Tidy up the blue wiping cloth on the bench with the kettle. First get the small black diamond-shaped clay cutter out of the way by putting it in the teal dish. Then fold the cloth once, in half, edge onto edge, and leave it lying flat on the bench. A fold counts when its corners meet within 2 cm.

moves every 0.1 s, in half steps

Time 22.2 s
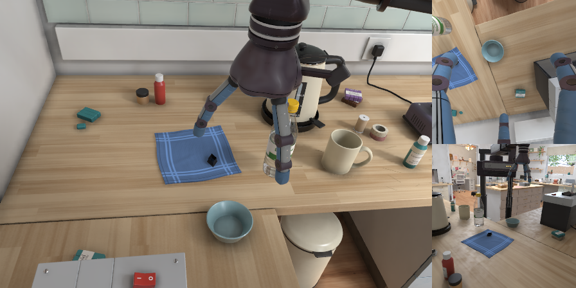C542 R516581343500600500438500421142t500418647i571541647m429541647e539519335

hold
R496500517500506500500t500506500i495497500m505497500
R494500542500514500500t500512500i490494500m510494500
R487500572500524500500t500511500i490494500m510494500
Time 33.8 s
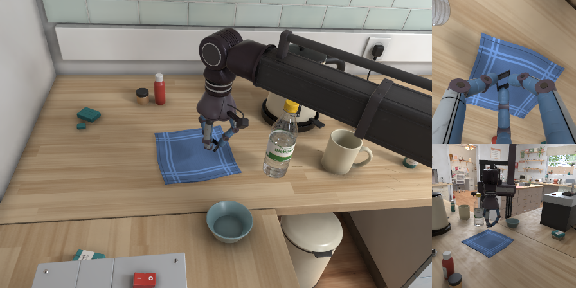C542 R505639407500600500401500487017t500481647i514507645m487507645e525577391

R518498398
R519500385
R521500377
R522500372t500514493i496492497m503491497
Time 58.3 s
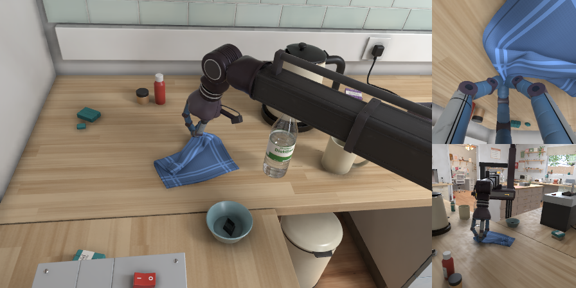C542 R492647429475593525421496438000t500490647i506505647m496501646e527590398

R519466474527524528500
R521466470521528529500
R524470468513532527500
R528476466506534527500
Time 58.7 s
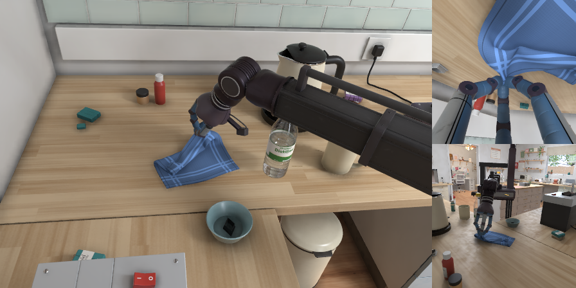C542 R495642425466584542414490450000t500490647i506505647m496501646e536590385

R529484464499536524500
R528490463494536523500
R527498461487536520500
R527504464482534516500
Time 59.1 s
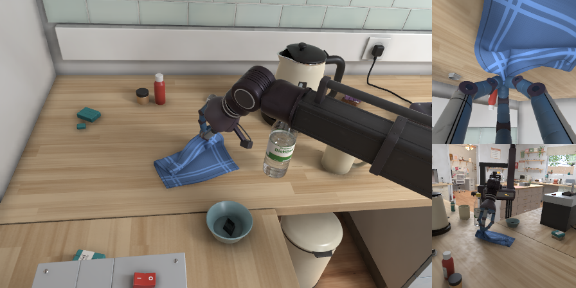C542 R499640420464581547408479465000t500490647i506504647m496501646e542590376

R526512467477534512500
R525516469474532507500
R522522472472530501500
R519526474470526498500
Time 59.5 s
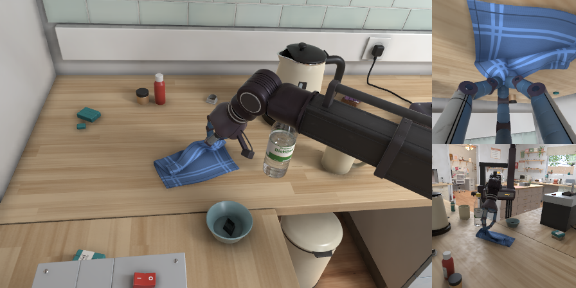C542 R504642414468585542405469489000t500490647i506504647m496501646e544590374

R516528480469522492500
R512530485468518487500
R508528490468514483500
R504526495471510481500
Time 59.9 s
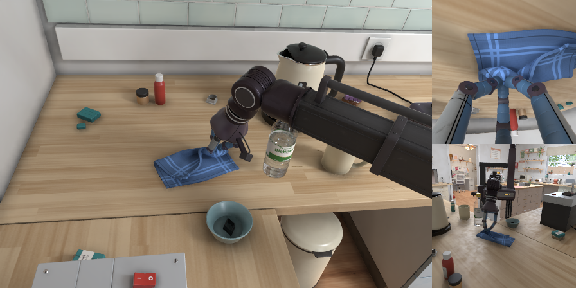C542 R507647411477593530403474505000t500490647i507504647m496501646e541590378

R501518497479504485500
hold
hold
R502500499
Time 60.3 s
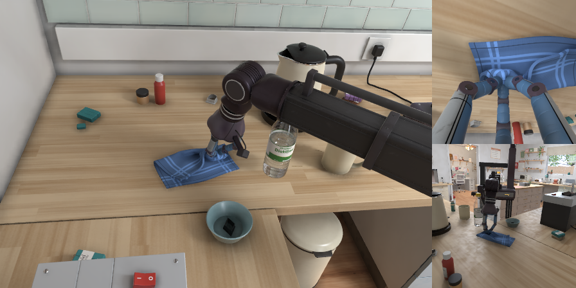C542 R507649410483596522402481509000t500490647i507504647m496501646e537590382

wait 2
Rt500502498i497497497m503499498
Rt500498500i502500499m497503500
Rt500493500i508504500m490507501
Rt500492500i509505500m489508500
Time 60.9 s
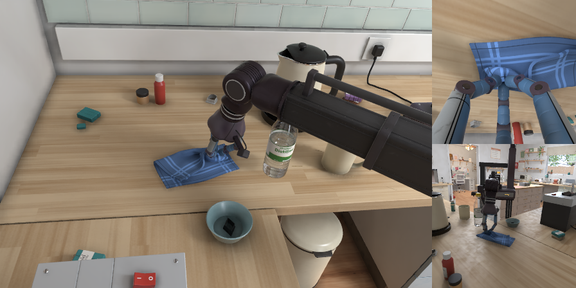C542 R507649410483596521402481508008t500486647i510506646m491505646e537590382

hold
hold
hold
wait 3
R500496500
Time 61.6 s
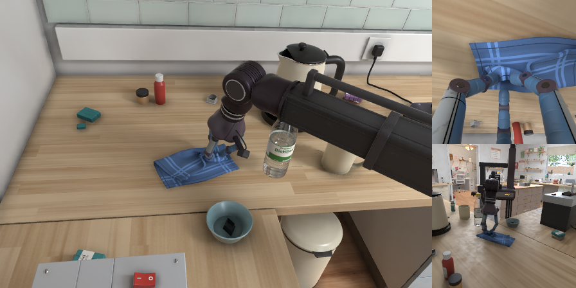C542 R507649410483596521402481508022t500481647i516509647m484509646e537590382

R500482500e498482501
R500466500e498466501
R500454500e498454501
R500456500e498456501
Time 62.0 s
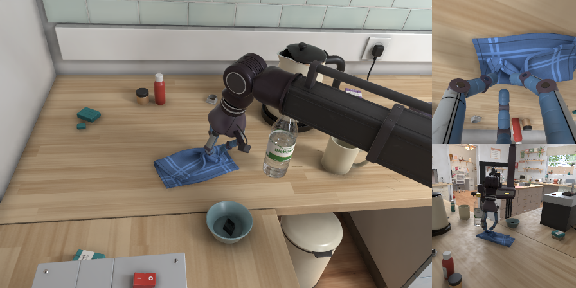C542 R507644410483596521402481508022t500481647i516509647m484509646e537586382

hold
hold
hold
hold
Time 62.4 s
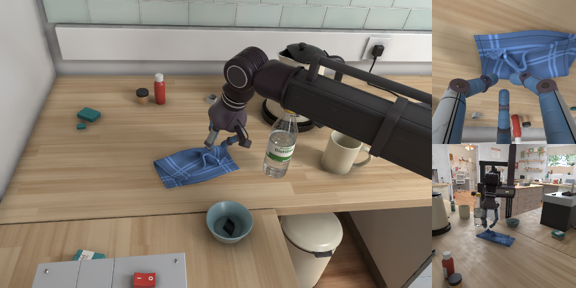C542 R507642410483596521402481508022t500481647i516509647m484509646e537582382

hold
R493500504499502498500t500497500i503501500m497501500
R484502508495504496500t500491500i507504500m492504500
R475504513494506494500t500486500i512507500m488507500
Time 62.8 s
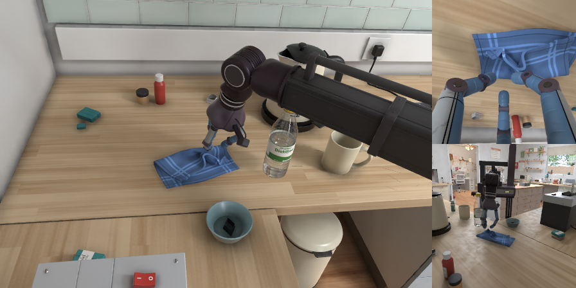C542 R506642411485597520402483510031t500476647i520511647m480511646e536582383

R469504515493508493500t500483500i515509500m485509500
R468506516492508491500t500483500i516510500m484510500
R468506516492510491500t500483500i516510500m484510500
R466506517492510491500t500484500i515509500m485509500
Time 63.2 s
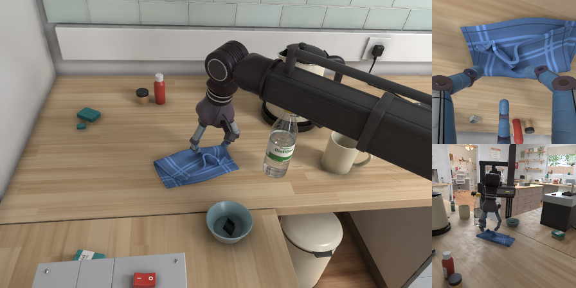C542 R501643413490598517402488515074t500454647i538523647m461523646e528582388

R468504516492508491500
R469502515492508491500
R474502512493506493500
R482502509
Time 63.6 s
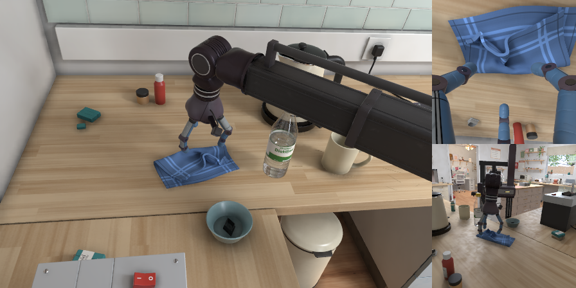C542 R496643415496599513402493520091t500446647i546527647m454527646e520582392

hold
hold
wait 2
R500510500e500510500
R500528500e500528500
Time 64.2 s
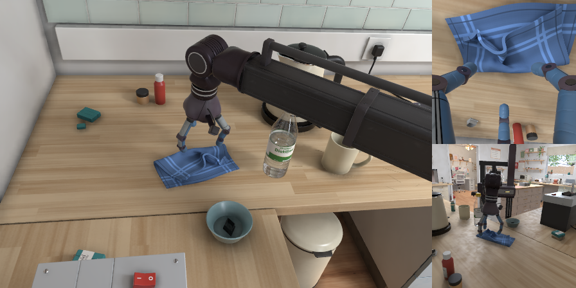C542 R495643416496599512402494520091t500446647i546527647m454527646e518582394

R500544500e500544500
R500552500e500552500
R500544500e500544500
R500528500
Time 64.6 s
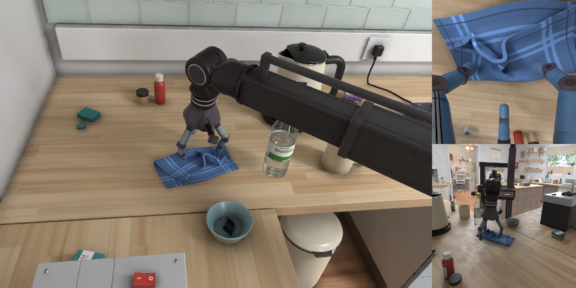C542 R495651416496599512402494520091t500446647i546527647m454527646e518590394

hold
hold
hold
R505500492
R510500482
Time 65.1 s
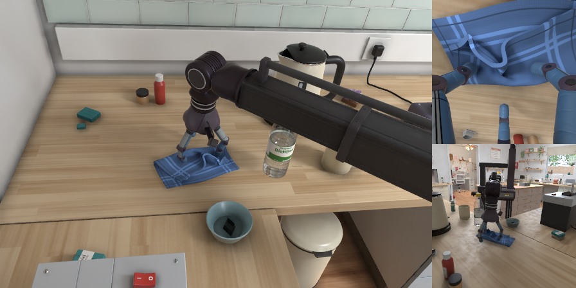C542 R495652416496599512402494520091t500446647i546527647m454527646e518591393

R514500470497502499500
R515500464
R515500464
R514500470
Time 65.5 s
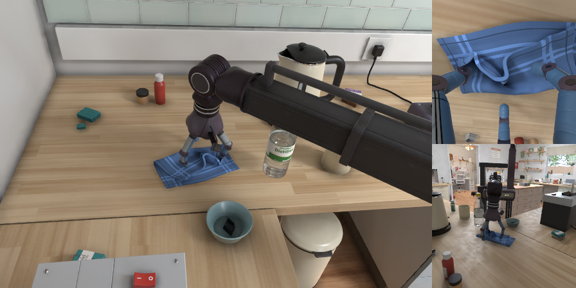C542 R498652411496599511402494521091t500446647i546527647m454527646e520591389

R510500479
hold
hold
hold
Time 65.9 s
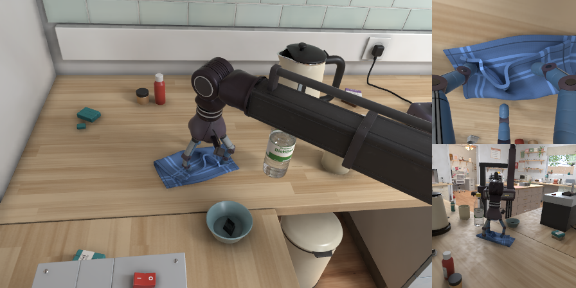C542 R499652408496599511402494521091t500446647i546527647m454527646e522591387

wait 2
R500502500
R500504500
R500508500
R500508500
R500510500
